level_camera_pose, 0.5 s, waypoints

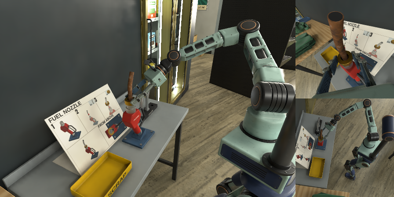R -75 433 811, -72 59 -35, -44 0 90, 53. Camera 720, 0 47 88, 100 0 0
R481608453428559465456500590053

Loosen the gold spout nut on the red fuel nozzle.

R480608454467558426408499540040
